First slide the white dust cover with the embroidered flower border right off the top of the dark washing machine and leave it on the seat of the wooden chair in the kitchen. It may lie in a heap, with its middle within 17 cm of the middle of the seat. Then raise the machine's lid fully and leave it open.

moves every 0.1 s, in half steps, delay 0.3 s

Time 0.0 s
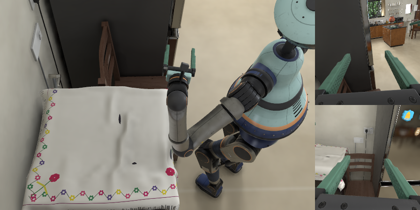C558 R633731546401514502502504600080e701789573 L538727451510507599599503490080e546793385

hold
R500494500 L500494500
R500482500e500480500 L500480500e500480500
R500466500e497466499 L500464500e500464500
R500454500e503454501 L500454500e500454500
R500450500e508448503 L500452500e498452496
R500454500e504454503 L500456500e499456498
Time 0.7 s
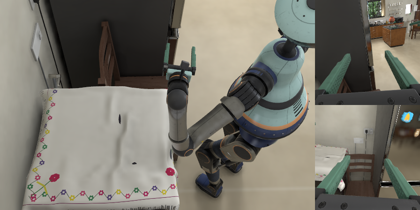C558 R633728546401514502502504600080e702786573 L538724451510507599599503490080e546791384

R500462500e500462500 L500462500e500462500
R500472500e495474498 L500472500e502472504
R500484500e489488496 L500484500e503484505
hold
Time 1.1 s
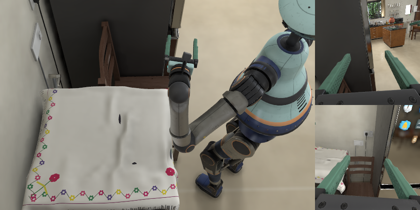C558 R633718546401514502502504600080e702776573 L538714451510507599599503490080e545780384

hold
R500500500 L500500500
hold
L498502496500498500500
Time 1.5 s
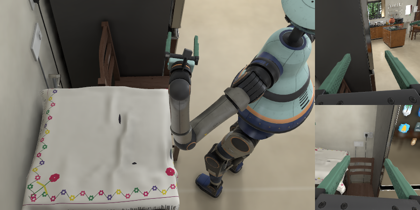C558 R633715546401514502502504600080e701773573 L538711451510507599599503490080e546777385

L480530481497486499500
L457562461493472499500
L447576450491464500500
L445578447490462498500
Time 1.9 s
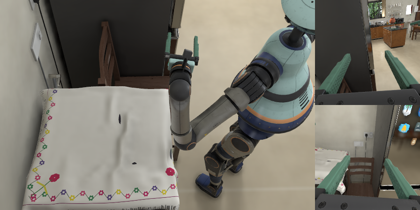C558 R633715546401514502502504600080e701772573 L538712450508507599600503492080e546777385

L446578449490464498500e546546498
L446576449489464496500e555542484
L446578444489464496500e562538481
L445578442489464496500e564534480
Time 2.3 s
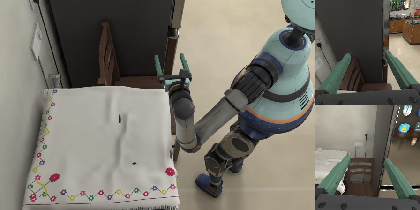C558 R633715546401514502502504600080e701772573 L526729439481513597598502519080e553788387

L445576442490464494500e556532491
L445576442490464494500
L445576442489462492500
L445576442491464491500
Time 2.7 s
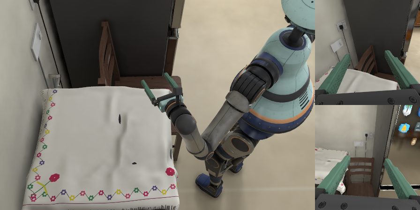C558 R633715546401514502502504600080e701772573 L514746427456521587590502544080e566797384

L446576440491464491500
L446576440490464489500
L446574440490464489500
L448574439492464488500
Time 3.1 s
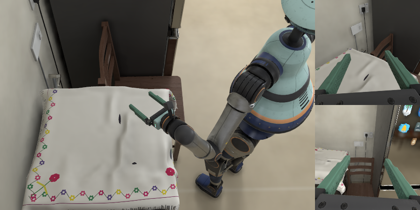C558 R633715546401514502502504600080e701772573 L502762414436529571574501567080e576804386

L450574438491464487500e512510512
L448572439491464487500
L448570439493464486500
L453566441493468486500
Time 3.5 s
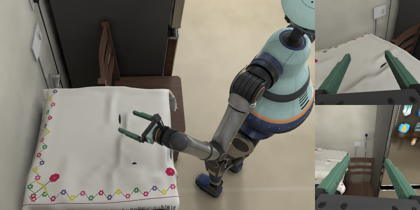C558 R633715546401514502502504600080e701772573 L490779400422539549553500585080e582807387

L470542461496478491500
L489512487
hold
hold
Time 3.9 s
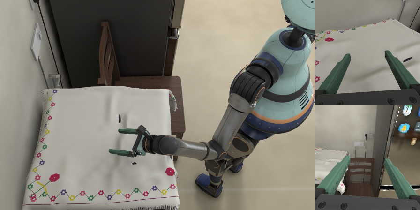C558 R633715546401514502502504600080e701772573 L479794387418550527532500595080e582808388

hold
hold
L478540509492498493500
L456578515485496483500
L453590514485496483500e478498513
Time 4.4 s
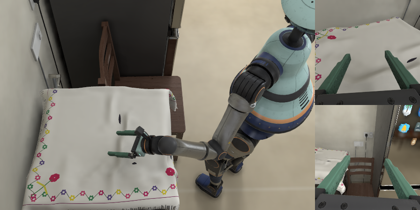C558 R633715546401514502502504600080e701772573 L479794387417550525529500596080e582808389

L462586510489498487500e484502517
L476574505494498492500e494506514
L487556500e501506511
L494530501497500499500
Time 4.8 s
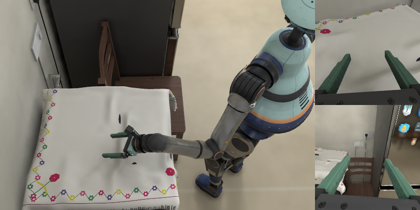C558 R633715546401514502502504600080e701772573 L471807389422559519528505596080e579807390

L498512501
hold
hold
L502516499
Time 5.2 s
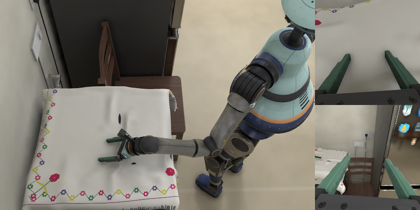C558 R634715546401514502502504600080e701772573 L467818390423562517527508596080e578808392

L500518500499500498490
L500518500499500498490
L502518499500500496490
L502518499499500494490
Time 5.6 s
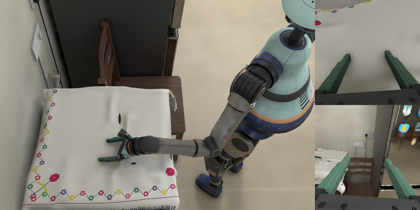C558 R634715546401514502502504600080e701772573 L467818390423562517527507596080e578808392

L501518497497500495490
L504518498498500496490
L503518496500498496490
L503518496500498496490
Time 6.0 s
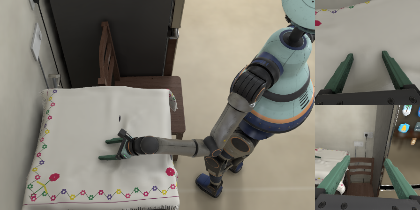C558 R634715546401514502502504600080e701772573 L467818390423561517528507596062e578808392

L503518496497500495490
L504518498497500495490
L503518496500500496490
L503518496500500496490
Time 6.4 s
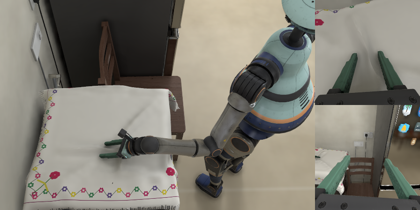C558 R634715546401514502502504600080e701772573 L467818390423561517527507596043e578808392

L503518496499500494490
L501518497499500494490
L501518497500500496490
L503518496498498496490
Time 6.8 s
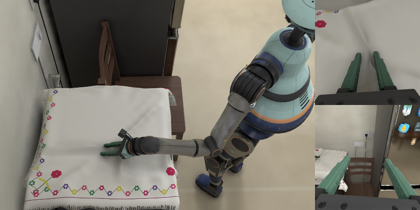C558 R634715546401514502502504600080e701772573 L467818390423561518528507596024e578808392

L504518498499498494493
L504518498499500494495
hold
hold
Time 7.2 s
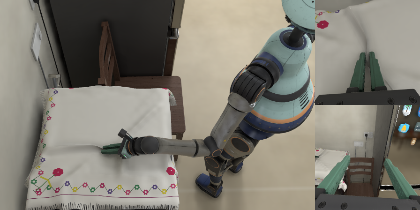C558 R634715546401514502502504600080e701772573 L467818390423561517527508596005e578808392

hold
hold
hold
hold
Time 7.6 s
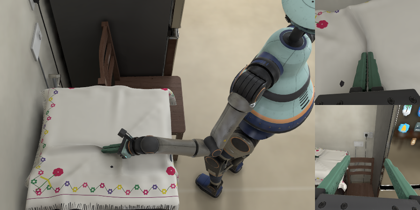C558 R634715546401514502502504600080e701772573 L467818390423561517528508596002e578808392

hold
hold
hold
hold
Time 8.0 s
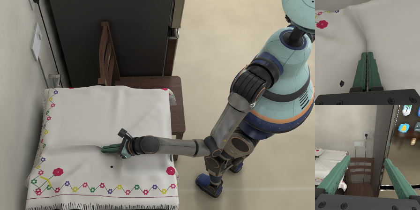C558 R634715546401514502502504600080e701772573 L467818390423561517528508596002e578808392

hold
hold
hold
hold
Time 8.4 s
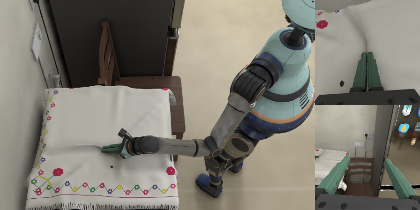C558 R634715546401514502502504600080e701772573 L467818390423561517528508596002e578808392

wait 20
L503506496
L505494497500502496500
L523478506505514496500
L545462520508528494500
L557456534510536493500e508488476
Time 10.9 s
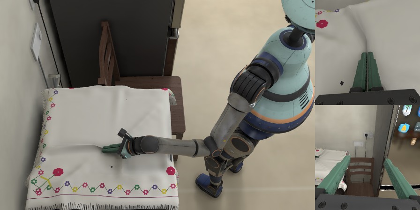C558 R633715546401514502502504600080e701772573 L467818390424562517528507596002e578808392

L559460547511538495500e507492483
L559462562511538495500e507496488
L562460577509536496500e505500493
L560462586510534497500e504502500
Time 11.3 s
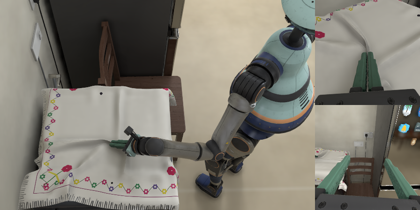C558 R634715546401514502502504600080e701772573 L477811396432563536547501588002e579806387

L558468592510532497500e501504506
L553474594508530498500e499506512
L549476596506528499500e496506515
L547478597506526499500e495506518
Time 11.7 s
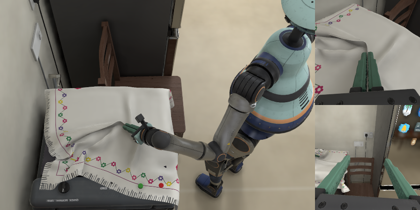C558 R633715546401514502502504600080e701772573 L491802413445562557569494573002e581806386

L545480601506524499500e492508520
L542482604504522500500e491508522
L543484610505522502500e488508526
L538488601505520502500e488508526
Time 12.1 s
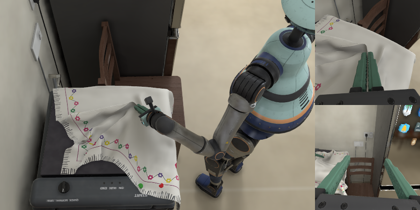C558 R633715546401514502502504600080e701772573 L501798433458560568581491558003e581807389

L537490598505518502500e485508528
L536490600505518502500e483506533
L537492602504516503500e482506536
L534494601502514504500e481506538
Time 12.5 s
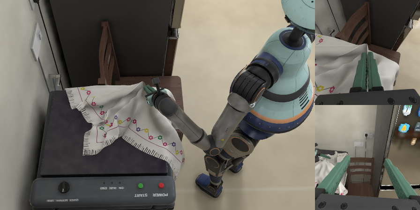C558 R633715546401514502502504600080e701772573 L510794456469557576589490544002e578809394

L533496600504514503500e479506544
L534498601504514503500e481504547
L534500601502514504500e483502551
L531500600502514504500e485502556
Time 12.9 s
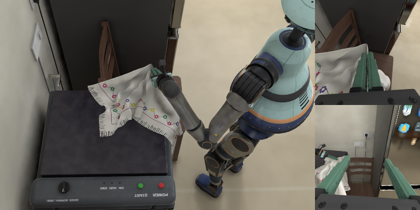C558 R633715546401514502502504600080e701772573 L518793479477555580594491533002e574810402

L530502601503512505500e487502560
L530504601503512505500e492502562
L530506599502512504500
L529508600503510505500
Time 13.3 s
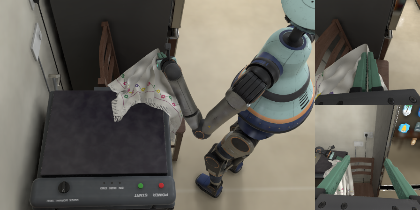C558 R633715546401514502502504600080e701772573 L525793502484553583597493523002e570811413

L529510600503510505500
L529510600501510506500
L526510594501508506500e507492564
L514506556502504504500
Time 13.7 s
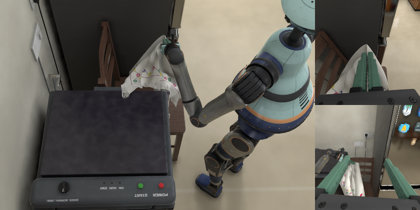C558 R633715546401514502502504600080e701772573 L532794524489552585599497514002e568811427

L504502518
hold
hold
hold
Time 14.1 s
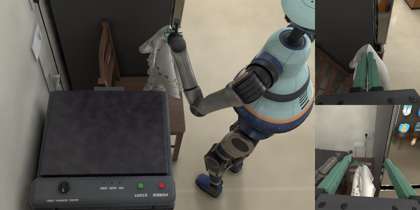C558 R633715546401514502502504600080e701772573 L536796540492551586600500509002e568809439

hold
hold
L498500496
hold
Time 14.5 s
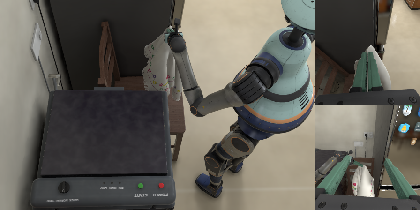C558 R633715546401514502502504600080e701772573 L536796540492551586600500510002e569809439

hold
hold
hold
R500506500 L500504500
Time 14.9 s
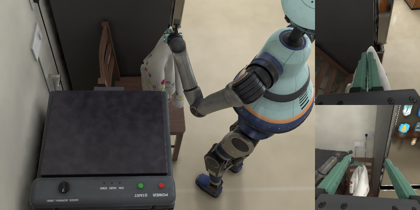C558 R633715546401514502502504600080e701772573 L536796540492551586600500510002e569809439

R500518500e500518500 L500516500e499516503
R500530500e503530501 L500532500e499534503
R500542500e500542500 L500542500e498542501
R500552500e494554496 L500550500e501544497
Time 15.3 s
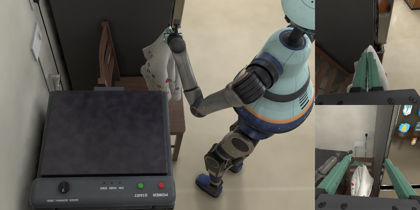C558 R633716546401514502502504600080e701773573 L536797540492551586600500510002e569809439

R500550500e495552498 L500550500e501544497
R500544500e497546499 L500544500e500542500
R500542500e500542500 L500542500e501542502
R500542500e500542500 L500542500e500540500
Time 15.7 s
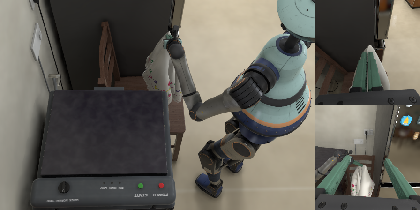C558 R633726546401514502502504600080e700783572 L536807540492551586600500510002e569818438

R500540500e502540499 L502540499e500540500
R500540500e502540499 L502540499e500540500
R502538499e501538502 L500538500e499540503
R502540499e501538502 L500538500e498540501
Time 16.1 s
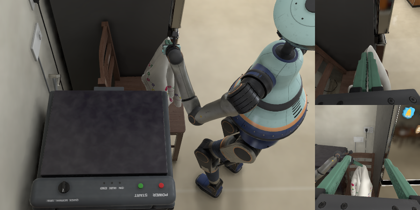C558 R633736546401514502502504600080e700792572 L536817540492551586600500510002e569827438

R500538500e503536501 L500536500e497540504
R500528500e511526504 L500526500e495536507
R500514500e508512503 L500514500e495522504
hold
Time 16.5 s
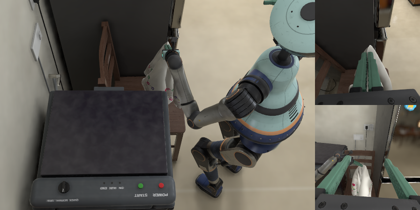C558 R633744546401514502502504600080e700801572 L536826540492551586600500510002e569836438

hold
hold
hold
hold
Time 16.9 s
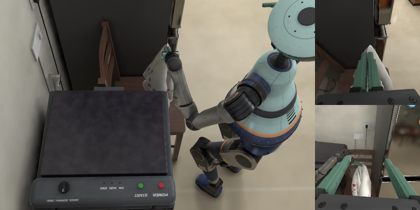C558 R633747546401514502502504600080e701804573 L536828540492551586600500510002e568841439

L498546501497498499500
L496592500496494500500
L496610500496492500500e543524474
L496608500496492500500
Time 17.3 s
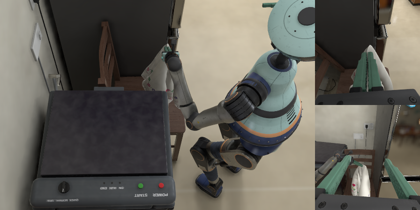C558 R633747546401514502502504600080e701805573 L536829540492551586600500510002e568841439

L496608500496492500500
L496608500496492500500
L496608500496492500500
L497604499496492500500
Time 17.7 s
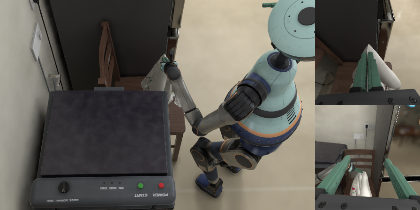C558 R633747546401514502502504600080e701805573 L534853540487554583599500515002e576846434

L497606499495492498500e523506506
L499608498495492498500
L497604499496492500500
L497606499496492500500
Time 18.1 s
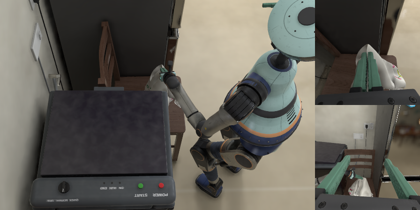C558 R633747546401514502502504600080e701805573 L533877541482557580598500522002e581848432

L499600498496492500500
L498592496496492500500
L499586498497494499500
L499574498497494499500
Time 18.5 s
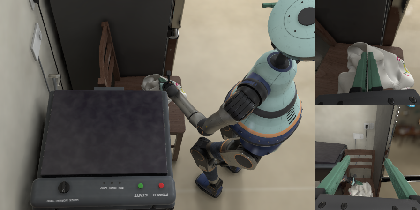C558 R633747546401514502502504600080e701805573 L533900541478560577596500527002e583848435

L498544496
L499514498
hold
hold
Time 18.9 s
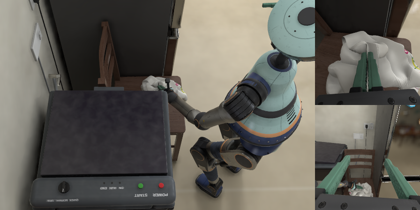C558 R633747546401514502502504600080e701805573 L533918540475562575595500532002e579845442

hold
hold
L501500502
hold
L501500502
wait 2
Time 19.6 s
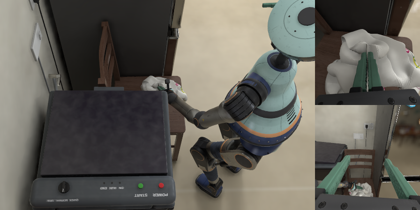C558 R633747546401514502502504600080e701805573 L532918540475562574595500532002e579845443

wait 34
L500500500500500500530
hold
hold
hold
hold
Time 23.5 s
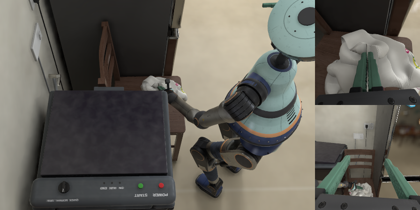C558 R633747546401514502502504600080e701805573 L533918541475562574595500532004e579844443

hold
hold
hold
L495474498514492502537
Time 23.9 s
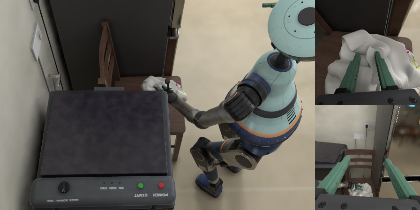C558 R633747546401514502502504600080e701805573 L533918541475562574595500532032e579844443

L488446499529486504540
L482436495535484503540
L478436495535484503532
L478440491535482503500
L477438489535482503500
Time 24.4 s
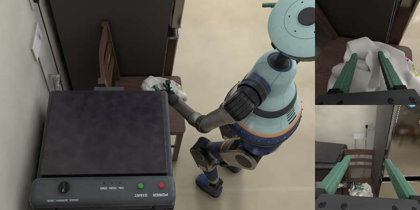C558 R634747546401514502502504600080e701805573 L531911540469551580592497538052e580846438

L474438488535482503500
L472436489535482503500
L470438488533482504500
L465440484532482502500
